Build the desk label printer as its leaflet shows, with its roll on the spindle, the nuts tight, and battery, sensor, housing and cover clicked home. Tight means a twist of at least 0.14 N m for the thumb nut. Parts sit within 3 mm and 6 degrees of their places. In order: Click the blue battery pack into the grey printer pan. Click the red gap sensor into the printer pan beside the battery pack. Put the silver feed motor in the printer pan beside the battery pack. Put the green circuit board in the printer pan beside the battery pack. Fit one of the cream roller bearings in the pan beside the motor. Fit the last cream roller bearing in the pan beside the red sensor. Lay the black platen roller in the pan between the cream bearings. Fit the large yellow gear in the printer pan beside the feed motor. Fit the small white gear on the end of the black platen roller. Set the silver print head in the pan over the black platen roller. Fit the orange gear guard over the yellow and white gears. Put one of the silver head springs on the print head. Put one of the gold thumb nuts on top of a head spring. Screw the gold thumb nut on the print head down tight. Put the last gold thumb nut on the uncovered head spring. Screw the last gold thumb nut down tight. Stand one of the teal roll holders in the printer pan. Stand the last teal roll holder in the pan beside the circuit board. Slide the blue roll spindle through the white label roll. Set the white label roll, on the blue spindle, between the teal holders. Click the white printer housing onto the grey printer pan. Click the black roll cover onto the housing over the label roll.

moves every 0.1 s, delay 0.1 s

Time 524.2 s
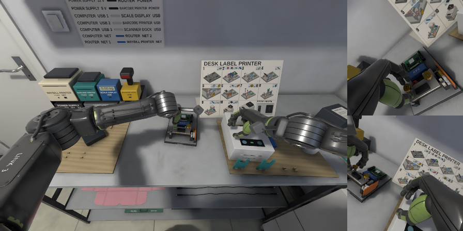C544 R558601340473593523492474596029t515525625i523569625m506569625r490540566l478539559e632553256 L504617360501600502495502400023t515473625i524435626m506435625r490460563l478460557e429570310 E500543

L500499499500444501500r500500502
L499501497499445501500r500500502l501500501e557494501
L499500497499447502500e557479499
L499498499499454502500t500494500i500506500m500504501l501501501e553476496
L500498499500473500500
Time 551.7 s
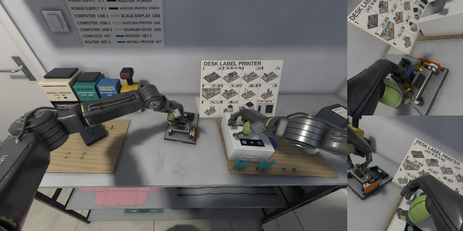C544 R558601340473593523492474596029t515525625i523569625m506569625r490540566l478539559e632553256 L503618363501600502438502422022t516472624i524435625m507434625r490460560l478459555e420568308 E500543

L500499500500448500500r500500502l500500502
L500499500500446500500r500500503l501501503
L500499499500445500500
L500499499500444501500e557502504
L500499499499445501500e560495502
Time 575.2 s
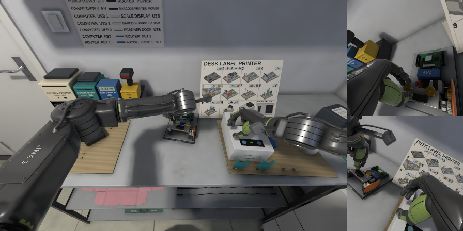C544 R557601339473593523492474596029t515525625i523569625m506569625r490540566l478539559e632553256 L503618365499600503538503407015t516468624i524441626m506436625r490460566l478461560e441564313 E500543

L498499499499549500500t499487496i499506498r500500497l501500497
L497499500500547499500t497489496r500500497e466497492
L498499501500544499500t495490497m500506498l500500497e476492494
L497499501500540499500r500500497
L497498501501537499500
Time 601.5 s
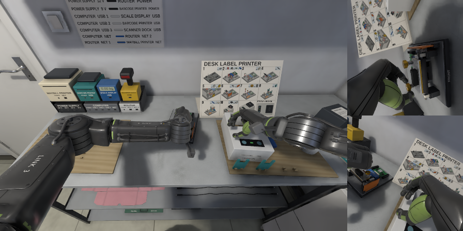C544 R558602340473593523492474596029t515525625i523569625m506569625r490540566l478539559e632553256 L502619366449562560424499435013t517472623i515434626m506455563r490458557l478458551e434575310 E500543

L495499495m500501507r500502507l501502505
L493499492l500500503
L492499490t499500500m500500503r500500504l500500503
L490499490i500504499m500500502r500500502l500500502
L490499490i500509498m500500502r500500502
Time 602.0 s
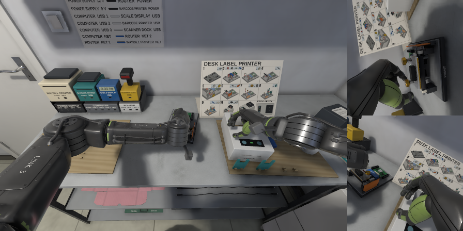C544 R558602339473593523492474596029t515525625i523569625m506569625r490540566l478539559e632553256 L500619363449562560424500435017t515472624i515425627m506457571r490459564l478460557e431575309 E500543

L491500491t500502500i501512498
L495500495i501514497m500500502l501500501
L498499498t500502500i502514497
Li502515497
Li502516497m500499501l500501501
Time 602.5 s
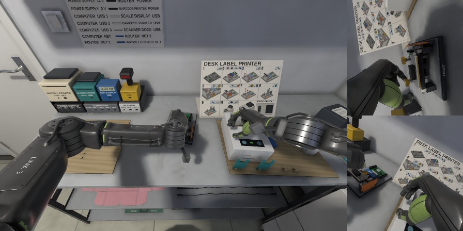C544 R557602339473593523492474596029t515525625i523569625m506569625r490540566l478539559e632553256 L498619361449562560424500435018t515474624i514425626m506457573r490459566l479460559e429575309 E500543

Li502516497
Li502517496
Li502517496
Li502516496
Li502515497
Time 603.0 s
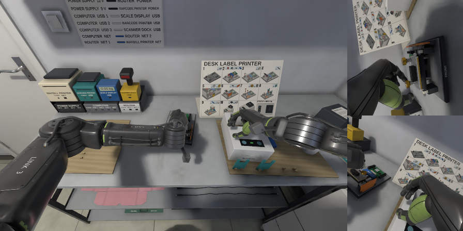C544 R557602339473593523492474596029t515525625i523569625m506569625r490540566l478539559e632553255 L498619361449562560424500435016t515475624i515431625m506456574r490459566l479461560e429575309 E500543

hold
hold
R503496498500501499500t500503500i500499500m500498500 L499499498t500502500i501511497
R508494497500502497500t500512500i500489500m500489500 L500498499
R516492496500504495500t500511500 L502496498i501509498
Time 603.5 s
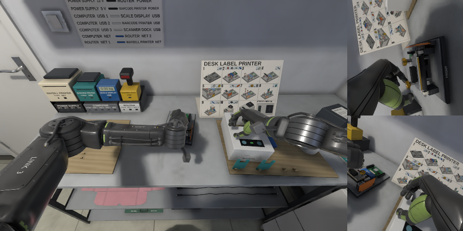C544 R558601339474594523493474596029t515525625i523569625m506569625r490540566l478539559e632553255 L498619361449562560424500435015t515475624i515433625m506456574r490459566l479461560e429575308 E500543

R524491495500505494500t500505500i500493500m500495500 L503492498
R532493493500506493500t500501500i500499500 L503486497i501507498
R537497492500507492500t501506498i500498499m500498499r500500499l500500499 L502481496499499499500i501504499
R536505491499507491500t500502500i500498500m500497500r500501500l501500500 L500477497498498497500i499495501e500487503
R531512490499506492500t501507498i500497499m500497499r500500499l500500499 L496475499496496495500t500499500i499492502
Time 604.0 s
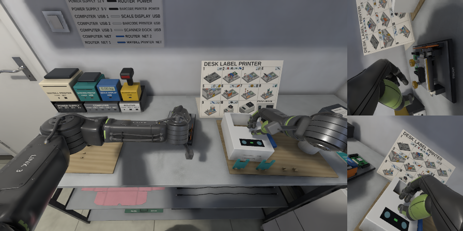C544 R574598337487596525500474597009t515535624i524559625m506560625r490540566l478539559e634553246 L500614361449562559424500435013t515476624i516441623m506456574r490459566l479461560e431573310 E500543

R523515491499505493500t501512495i499494498m500494497r500500497l500500498 L490474500495493491500i499492502
R516515492499504495500t500503499i500499500m500499500r499500500l500499500 L485476500494492489500
R508511494500503497500t500506498i499498499m500497499r500500499l500500499 L481478500493491487500
R503507496t501510496i499495498m500495498r500500497l501501498 L478481500492490486500
R500503498500500499500t499493502i500503501m500503501r500500501l500500501 L477486499493491486500
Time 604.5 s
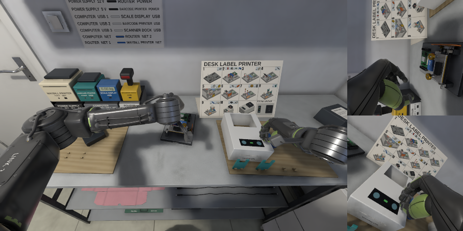C544 R586607333500597525506475597000t516545622i523555624m506555624r490540564l478539558e635555239 L493601361455578544435505424017t515476624i515431626m506456574r490459566l479461560e425568309 E500543

Rt499491503i501502502m500503502l500500502 L475489499494491486500
Rr500500502l500499502 L473492499494491485500e473501489
Rr500500501l500500501 L472494499495491485500
Rr500500501 L472495498496491485500
L471497498496491484500
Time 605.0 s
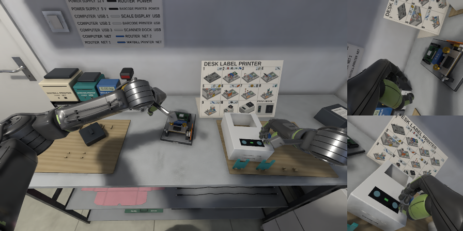C544 R587607333500597524505476597005t515537624i524557626m506557625r490540565l478539559e635555239 L480597360473592528452512413017t515476624i515431626m506456574r490459566l479461560e411569304 E500543

R499499499 L470500499496492484500
L471502499497492484500
L472503498498492484500
L473504497499492484500
L474506498500492484500
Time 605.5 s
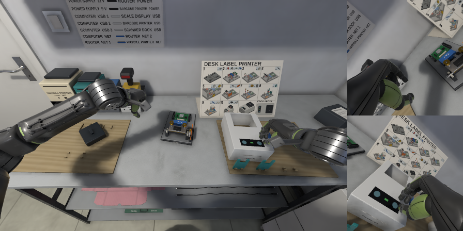C544 R587607333500597524505476597005t515537624i524557626m506557625r490540566l478539559e635555239 L466598359499598520471519406017t515476624i515431626m506456574r490459566l479461560e396574292 E500543

L477508498500492484500e477505473
L480508498501493485500
L484507498501495488500
L489505499501496491500
L494504499501498494500
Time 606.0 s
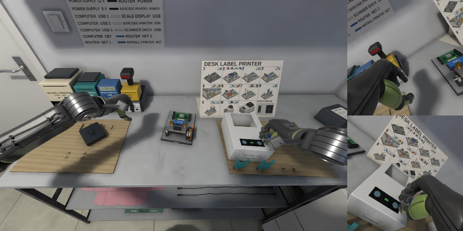C544 R587607333500597524505476597005t515537624i524557626m506557625r490540566l478539559e635555239 L457602359521595521488524404017t515476624i515431626m506456574r490459566l479461560e384577278 E500543

L497502499500499497500
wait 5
L500499499
hold
hold
L500499499
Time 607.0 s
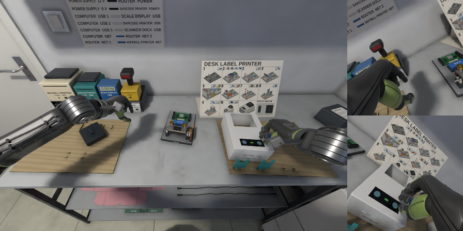C544 R587607333500597524505476597005t515537624i524557626m506557625r490540566l478539559e635555239 L456603359526594522491525404017t515476624i515431626m506456574r490459566l479461560e383578276 E500543

hold
B496503499
B487510498
B476519496
B469525494
B470524494
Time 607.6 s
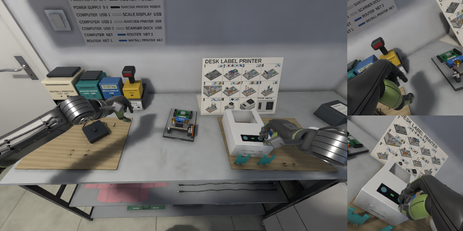C544 R586608332500597524505476597005t515537624i524557626m506557625r490540566l478539559e635555239 L455603357526594522491525404017t515476624i515431626m506456574r490459566l479461560e382577275 E500543

B479517496
hold
hold
hold
hold
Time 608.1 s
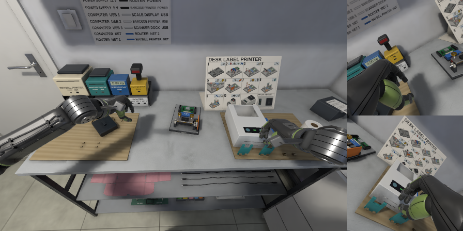C544 R588608334500597524506476597005t515537624i524557626m506557625r490540566l478539559e635555239 L457603359526594522491525404017t515476624i515431626m506456574r490459566l479461560e384578277 E500543

hold
hold
hold
hold
hold
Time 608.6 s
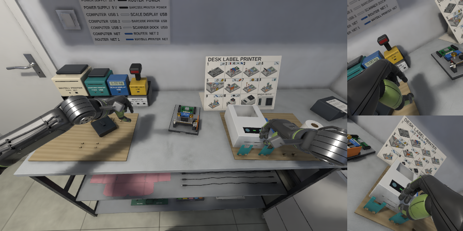C543 R587607333500597525505475597005t515537624i524557626m506557625r490540566l478539559e636555239 L456603359526594522491525404017t515476624i515431626m506456574r490459566l479461560e383578277 E500543

hold
R499506500
R499513501
R499519503
R499522504500500499500
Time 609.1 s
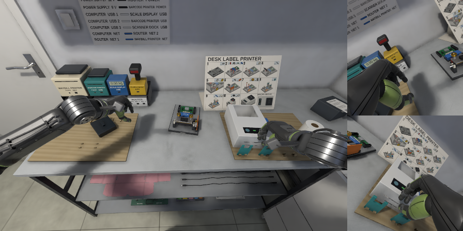C544 R587611334500597524505476597005t515537624i524557626m506557625r490540566l478539559e635555240 L456603359526594522491525404017t515476624i515431626m506456574r490459566l479461560e383578276 E500543

R499519504
R499513504
R500506506
R501501509501500500500
R500499509m501502501
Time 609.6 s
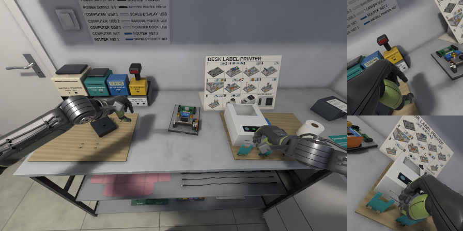C544 R587619337501597524505476597005t515537624i524557626m506556625r490540566l478539559e634556246 L456603359526594522491525404017t515476624i515431626m506456574r490459566l479461560e383578276 E500543

R500499507
R500499504
hold
hold
hold
R499497498
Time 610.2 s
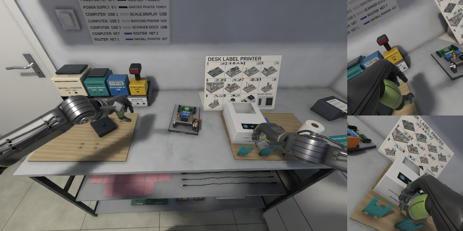C544 R587619340501597525505475597005t515537624i524557626m507557626r490540566l478539559e634556248 L456603359526594522491525404017t515476624i515431626m506456574r490459566l479461560e383578276 E500543

R499494496t500494500i500506500m499507500
R497489495499500500500m499506500
R493486494497500500500m500504500
R487485493495499500500
R481486492493498501500
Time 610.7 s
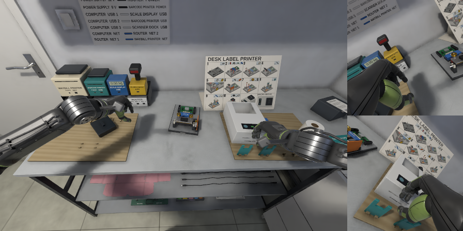C544 R585615338501598522505478597017t514531624i524563626m506563626r490540566l478539559e634556247 L456603359526594522491525404017t515476624i515431626m506456574r490459566l479461560e383578276 E500543

R479491491492497501500
R480496492492498500500
R486500494495499500500
R493502496497499500500
R497501498
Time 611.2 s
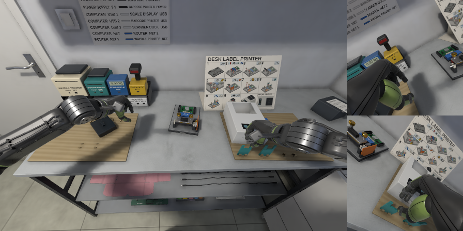C544 R576613334500599510502490599017t515531624i524563626m507563626r490540566l478539559e633555253 L456603359526594522491525404017t515476624i515431626m506456574r490459566l479461560e383578276 E500543

hold
hold
hold
R500504499
R500509499500501500500
R500516499
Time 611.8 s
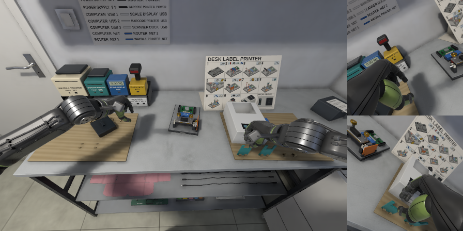C544 R575613334500600509501491600017t515531624i524563626m507563626r490540566l478539559e633555254 L456603359526594522491525404017t515476624i515431626m506456574r490459566l479461560e383578276 E500543

R499521499500501500500e499503506
R499521499e498502507
R500518500
R500513499
R500507499
